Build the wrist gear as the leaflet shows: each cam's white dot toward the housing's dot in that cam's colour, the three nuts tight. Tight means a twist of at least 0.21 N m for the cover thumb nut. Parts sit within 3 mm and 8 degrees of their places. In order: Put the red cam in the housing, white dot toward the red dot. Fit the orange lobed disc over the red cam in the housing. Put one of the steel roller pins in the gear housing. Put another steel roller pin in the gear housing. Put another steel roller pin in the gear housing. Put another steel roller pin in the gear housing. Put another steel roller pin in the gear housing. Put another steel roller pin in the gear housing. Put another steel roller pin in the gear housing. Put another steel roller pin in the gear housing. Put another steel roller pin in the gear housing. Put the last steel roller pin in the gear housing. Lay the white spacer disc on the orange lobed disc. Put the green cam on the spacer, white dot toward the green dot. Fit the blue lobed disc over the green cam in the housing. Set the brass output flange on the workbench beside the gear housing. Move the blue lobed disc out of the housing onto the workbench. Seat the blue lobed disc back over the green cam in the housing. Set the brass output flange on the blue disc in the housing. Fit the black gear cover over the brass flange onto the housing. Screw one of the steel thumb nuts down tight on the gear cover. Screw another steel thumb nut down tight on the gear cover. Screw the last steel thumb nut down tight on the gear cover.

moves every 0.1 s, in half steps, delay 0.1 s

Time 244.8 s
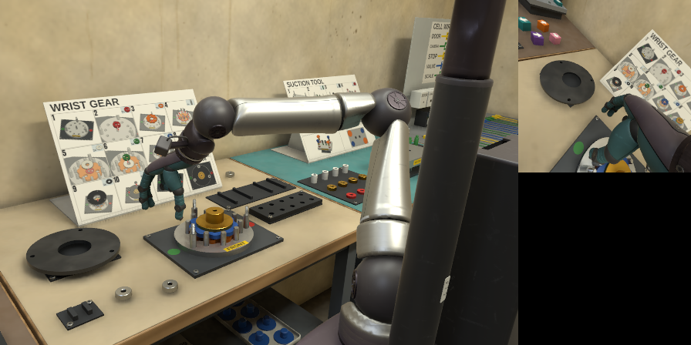C520 R454596455498600500415498553070t515504625i524589626m506589625r490540566l478539559e565543470

R380502430e365492468
R390520437503500503500e374506472
R409542447503502503500e390516479
R440562464e421522491
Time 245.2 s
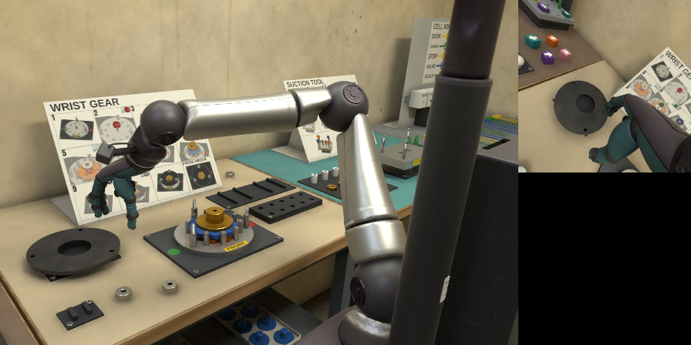C520 R434597444498600501415497553070t515504625i524589626m506589625r490540566l478539559e542541465

R469568480
R490552493
hold
R501510499
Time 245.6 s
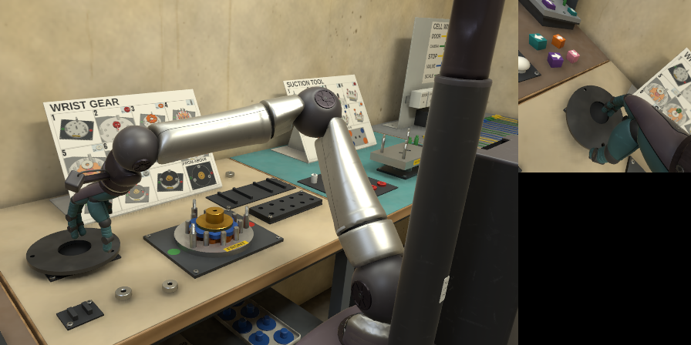C520 R426607439497600502416496554070t515504625i524589626m506589625r490540566l478539559e532544464

hold
hold
hold
hold
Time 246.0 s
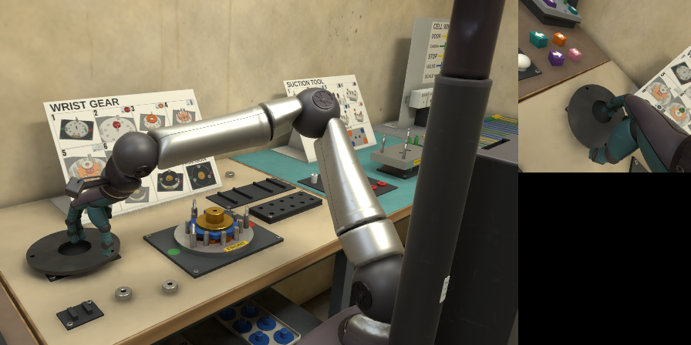C520 R426608439497600502416496554070t515504625i524589626m506589625r490540566l478539559e531545464

hold
R504498501
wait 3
R506510497
R506522494
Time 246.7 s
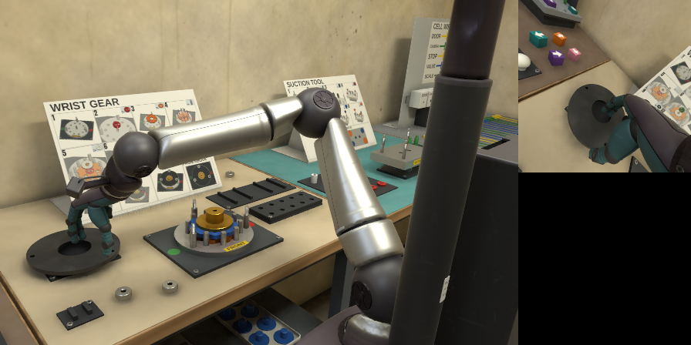C520 R426608439497600502416496554070t515504625i524589626m506589625r490540566l478539559e532545464

R506530494
R504532496
R503526497
R504518499
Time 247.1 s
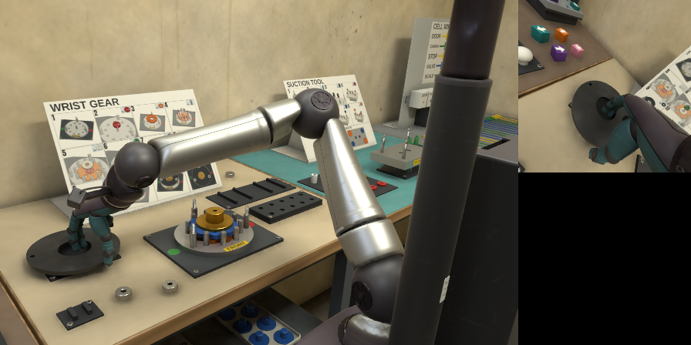C520 R426613438497600502416496554070t515504625i524589626m506589625r490540566l478539559e531545464

Re494508506
hold
hold
hold
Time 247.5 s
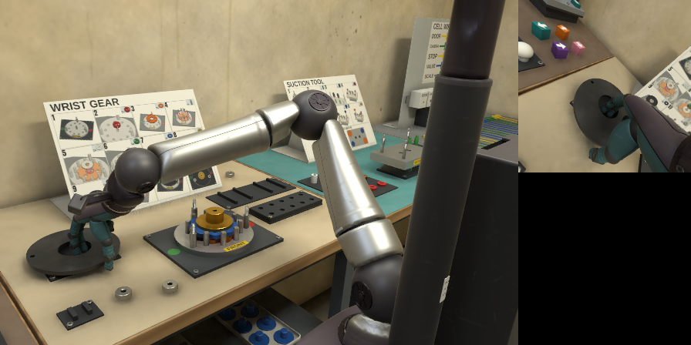C520 R427615438497600502416496554070t515504625i524589626m506589625r490540566l478539559e530546465

Rt500504500i500496500m500495500
hold
Rt500504500i500496500m500495500
Rt500504500i500496500m500495500
Rt500504500i500496500m500495500
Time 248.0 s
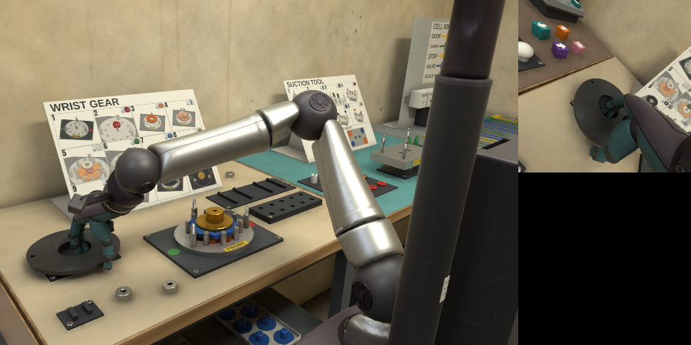C520 R427615438497600502416496554062t515508625i524585626m506585625r490540566l478539559e530546465

Rt500504500i500496500m500495500
Rt500504500i500495500m500500499
Rt500499500i500495500
Rt500501500i500499500m500499500
Rt501515498i499493499m500491499r500500498l500500499
Rt502531494i498486498m500484497r500500497l501500497
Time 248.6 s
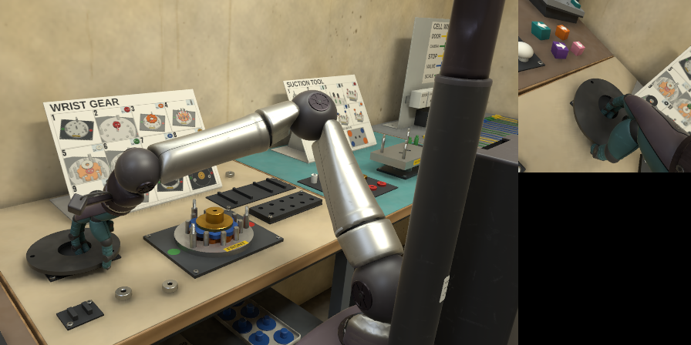C520 R426615438497600502416496554056t515510625i524580626m506582625r490540566l478539559e530546465

Rt503541489i498480496m499480495
Rt503539489r500500497
Rt503541488i499478496m499478494r500500497l501500498
Rl500500498
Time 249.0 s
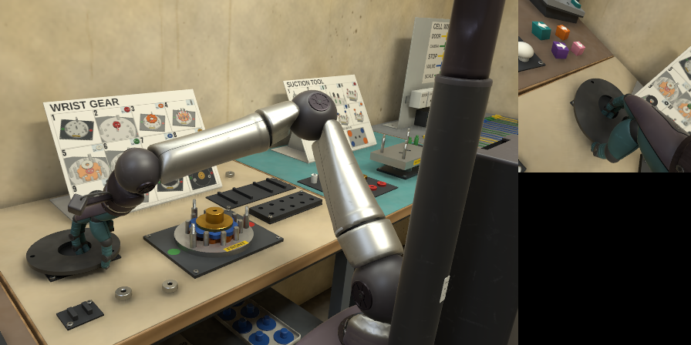C520 R427615438497600502416496554051t516514624i523579625m506580625r490540563l479539557e530546465

R501488501500498500500r500500497l500500498
R503472500r500500497l500500498
R504446501501492501500
R508418503501488501500r500501498l500501498e530484499
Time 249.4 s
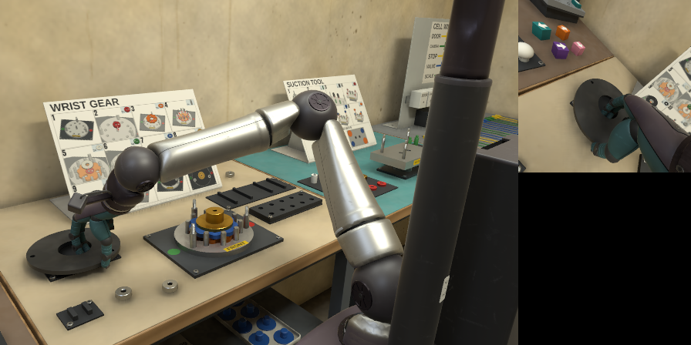C520 R427614438497600502416497553051t516513624i524579626m507580625r490540560l479540554e531546465

R528404512501484501500e552484508
R554408523501482501500e576486518
R580428536500480503500r499501499l500501499e603492528
R603454545500478503500e623504536
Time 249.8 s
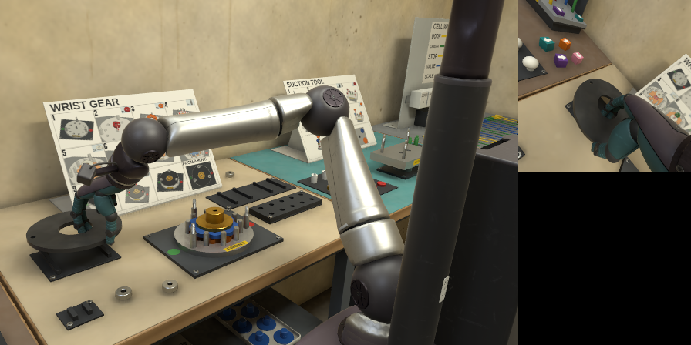C520 R430601440497600502412497547051t515514624i524579626m507580626r490541558l479541552e538543466

R617478551499478501500e634520542
R623490553500478500500r500501499l500501499e637536545
R624492555501478501500e638550544
R623494553501478501500e635562541
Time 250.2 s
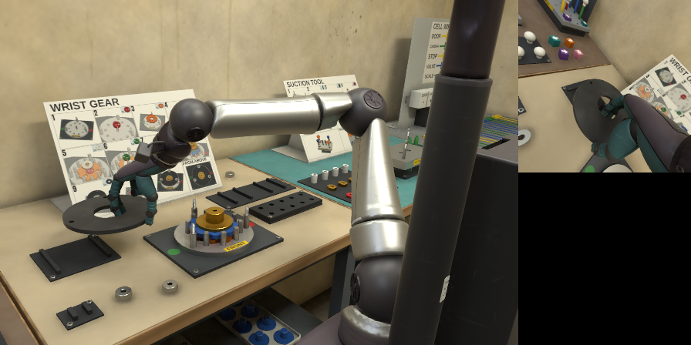C520 R447596448497600501407497535051t515514624i524579626m507580626r490541557l478542551e559545472

R624494555501478501500e633574535
R623494553500478500500
R623494553499478501500
R623494553499478501500e617598514
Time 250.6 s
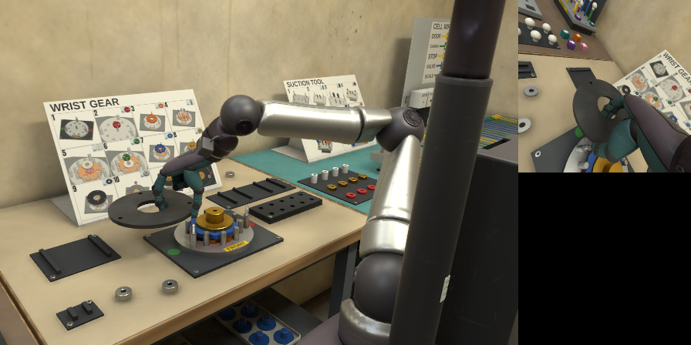C520 R468595457497600502403496523051t515514624i524579626m507580626r490542556l478542551e581556478

R617494551499478501500
R608494548500480500500
R592498539500482500500
R572502530500486500500
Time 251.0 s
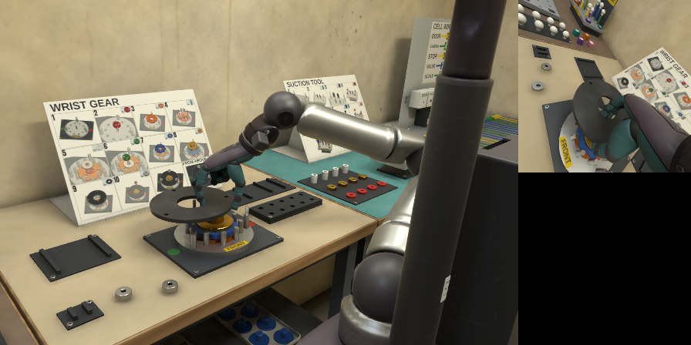C520 R487595466496600501401496511051t515514624i524579626m507580626r490542556l478542551e600571480

R548504520
R527502510
hold
hold
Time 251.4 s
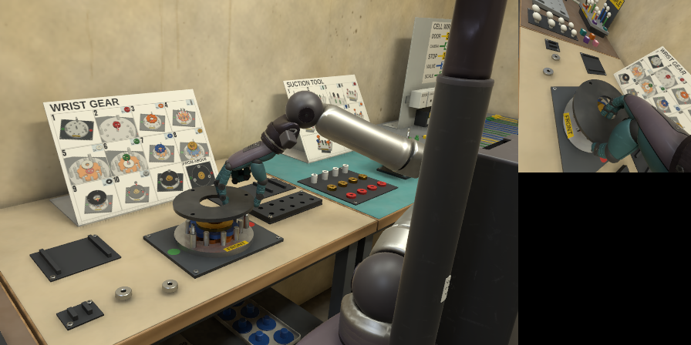C520 R497596470497600500400497505051t515514624i524579626m507580626r490542556l478542551e607579478

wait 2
R500496497500500503500
R499498499500500506500e500516506
R499504499497502511500
R499510499497504511500
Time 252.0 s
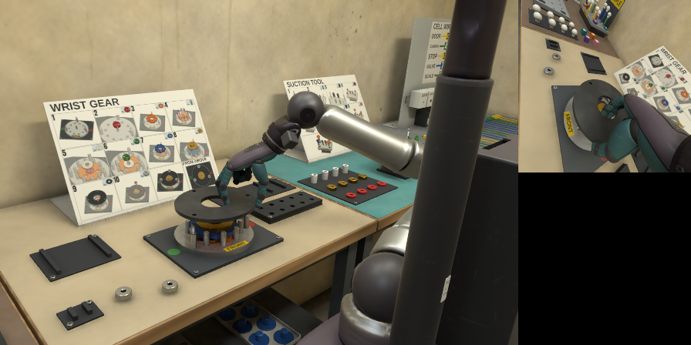C520 R497596470496600500400496505051t515514624i524579626m507580626r490542556l478542551e608580478

R501516499
R501514499499502504500
hold
hold
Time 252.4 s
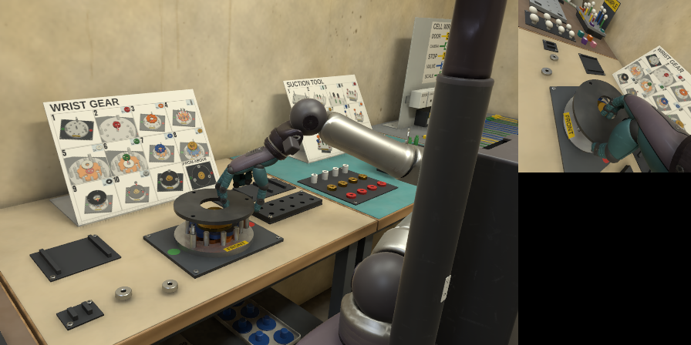C520 R496598470492600499401492507051t515514624i524579626m507580626r490542556l478542551e609583478

hold
hold
Rt505541488i499480496m498478493r500501499
hold
R499498496
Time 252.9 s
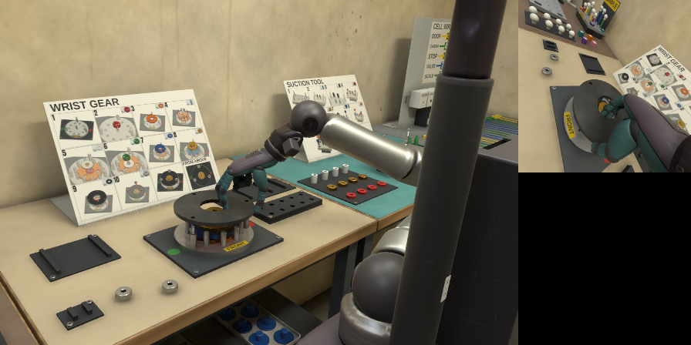C520 R496599470492600498401492507051t515513625i524579626m507580626r490542556l478542551e609584478

hold
hold
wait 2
R501496499501498501500
R503496500501496501500t502541488
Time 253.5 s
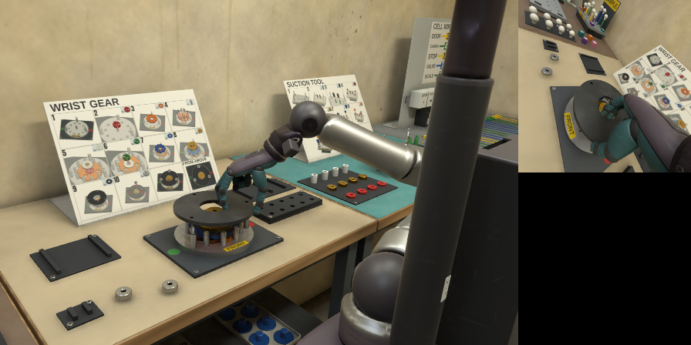C520 R496599470492600498401492507051t517513625i524579626m506579626r490543556l478542551e609584478

R503500500501494501500
R503504500
R501508499
R501508499
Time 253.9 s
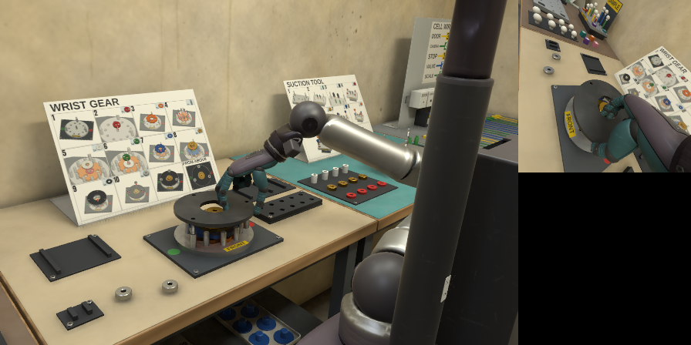C520 R496600470493600499400493505051t516513625i524579626m506579626r490543556l478542551e609585479

R501510499
R501510499
R500508497
R500504497
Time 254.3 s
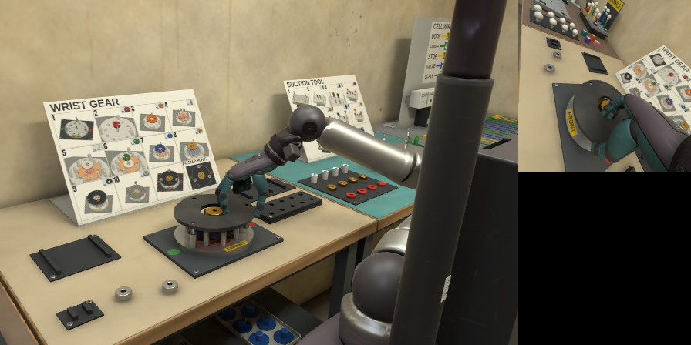C520 R497602470492600499400493504051t516513625i524579626m506579626r490543556l478542551e610586479

R500504497500500500500
R500496497500500503500t503543486i498477495m500478493
R500494500501500501500i498479494m499477492
hold
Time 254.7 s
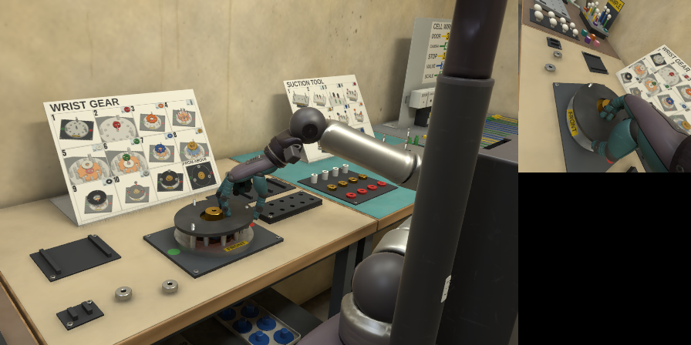C520 R497602470492600499400492504044t516517624i524575625m506577625r490543555l478542551e610586479

hold
R500496500500500500500
hold
Rt502540488i499479495m499478493
R499500501500500497500t501520496i500490498m500489497
Rt500500499i500501500m500501500
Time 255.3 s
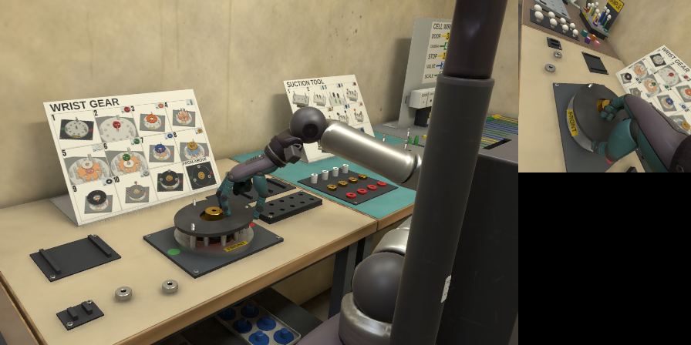C520 R497602470492600499400492504045t516516625i523575626m506577626r490543555l478542551e610586479

Rt500498500i500502500m500502500
R500500500500500500500t499497500i499505500m499505500
Rt499495500i500507500m500507500r500498502l500499502
Rt499497500i500504500m500508500r500499504l500499503
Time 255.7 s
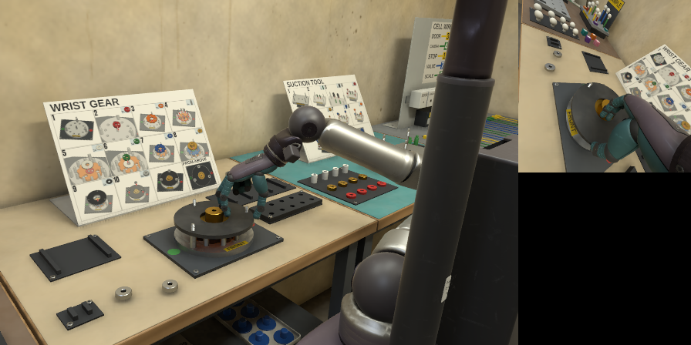C520 R497602470493600499400493504050t517513624i523577626m507578626r490543555l478542551e610585479

Rt499500500m500508500r500498507l500499503
Rl501498505
Rt499502500i501502500m500507500l500499503
Rm500507500r500500502l500500503
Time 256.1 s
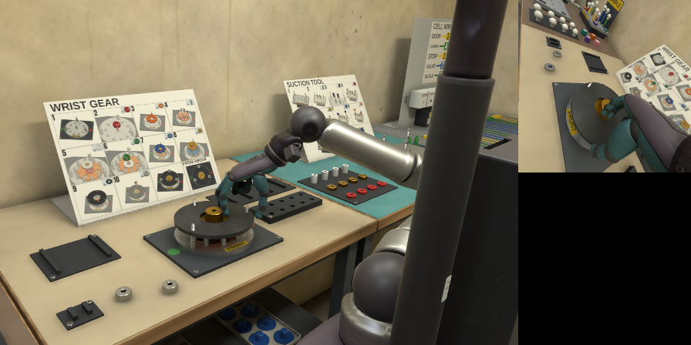C520 R497602470493600499400493505055t516511624i523580626m506582625r490541562l478541554e610585479

R500500497r500500502l500500502
Rm500507500r500500502
Rm501507501r500500502
Rr500500502l500500501
Ri500501499
hold
R496498496l501499501
R497482494
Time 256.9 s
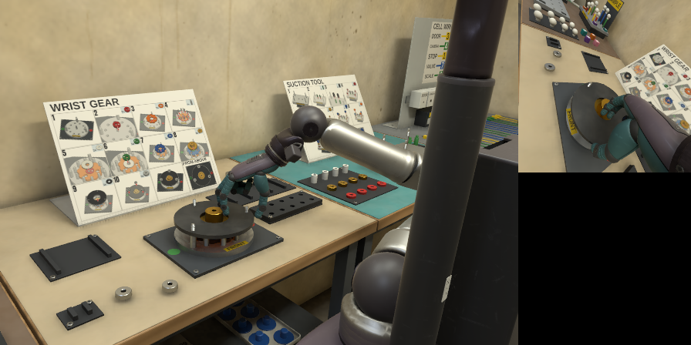C520 R497602471493600499400493505056t515512624i524582625m506584625r490540566l478540559e610586478

R493466490i500500501m501506501
R480456469
R465460445500500497500m500499500e459444507
R448474416501500496500i500499500m500493500e443430508
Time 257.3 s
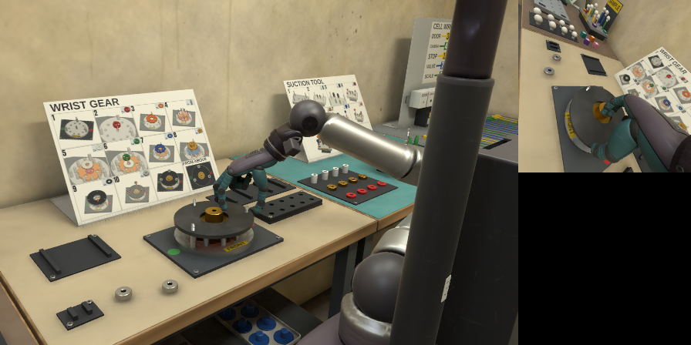C520 R496598469493600499400493505059t515512624i524582625m507589626r490540566l479539560e609582478

R437486399e431422506
R430496389501500496500m500495500e422414501
R428500386e414412495
R429500385500500497500e407410488
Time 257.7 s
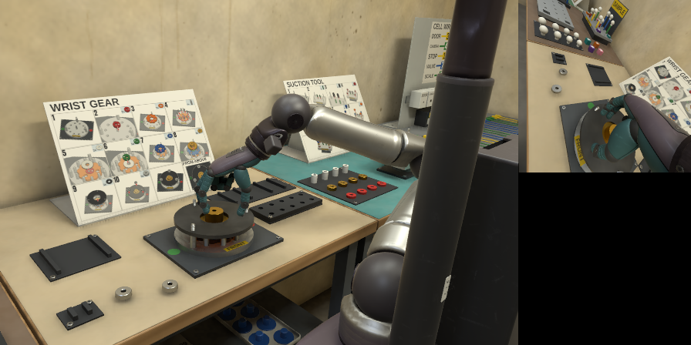C520 R486595454495600500400495505055t515512624i524581625m507583626r490540566l479539560e598570479

R429500385500500497500e403410481
R430502386500500497500e398412471
R433510392500500497500
R446538410500500497500
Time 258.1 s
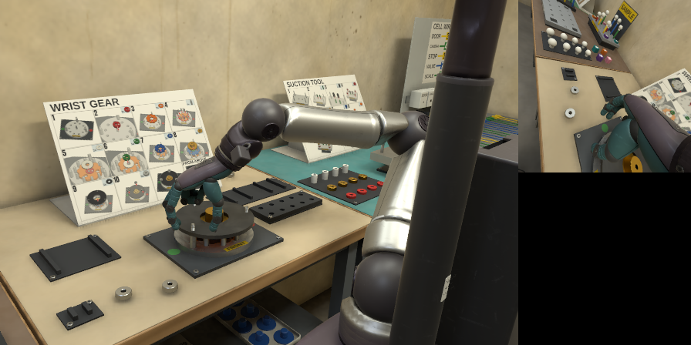C520 R474595436498600500400498505055t515512624i524581625m507582626r490540566l479539560e582554477

R461564435
R478580463
R490574482500498500500
R499550493
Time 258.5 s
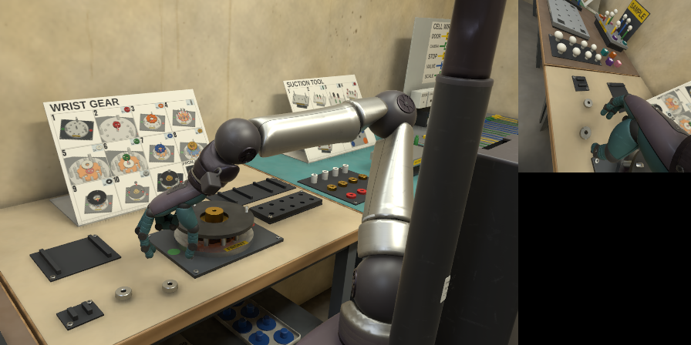C520 R466603423499600500400499505055t515512624i524581625m507582626r490540566l479539560e570545471

R501526499500500500500
hold
hold
R501498499
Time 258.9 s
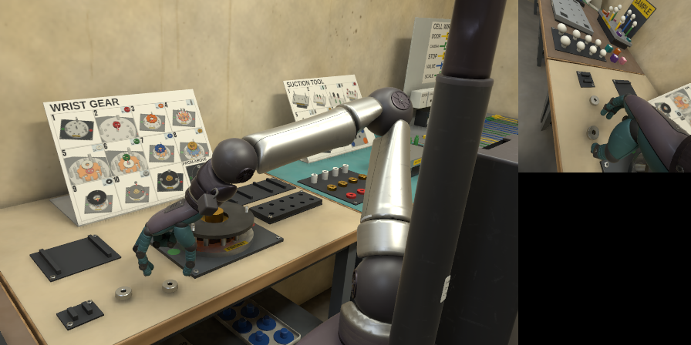C520 R466610422500600500400500504055t515512624i524581625m507582626r490540566l479539560e568544470

Rt500501500i500499500m500498500
R503506497t500505500i500495500m500494500e497504506
R507520496
R507532496t500504500i500495500m500495500
R506536497t500499500i500499500m500499500
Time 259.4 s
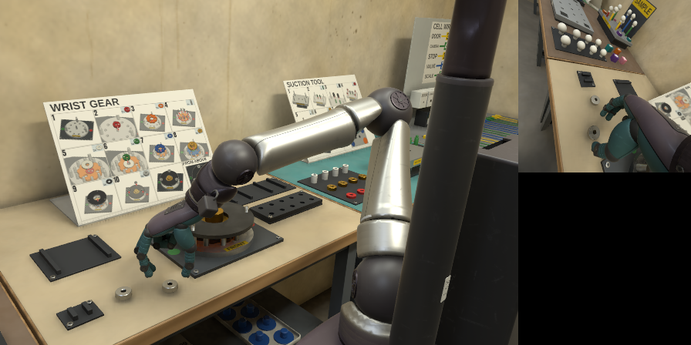C520 R466611422500600500400500504047t515515624i524577625m507577626r490540566l479539560e568544471

R504532499t500510498i499495499m500494498r500500499l500500499
R501522499t500503500i500499500m500499500r500500499l500501500
R501512499t501510499i499494500m499494499l500500499
Rt500498501i500501501m500502501r500500501l500500501
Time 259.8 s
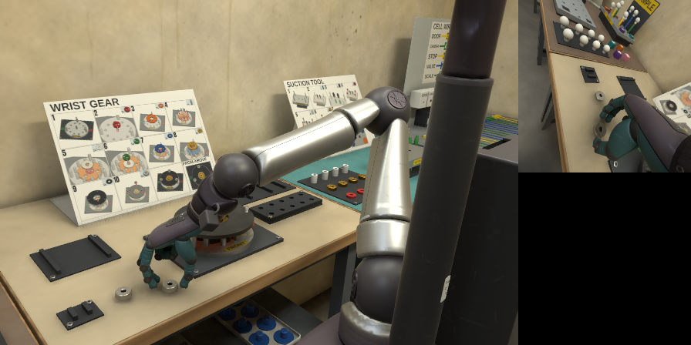C520 R467617422500600500400500505036t515522624i523573625m507572625r490540566l479539559e567543470

Ri500501500
R503500500
hold
Rt500499500
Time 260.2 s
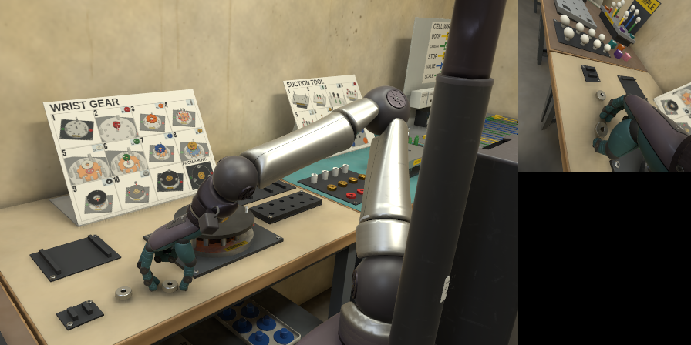C520 R467617422500600500400500504039t515520624i523574625m507574626r490540567l479539560e567543470

hold
hold
hold
R503498500
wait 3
Rt500505500i500495500m500494500
hold
Rt500505500i500495500m500494500
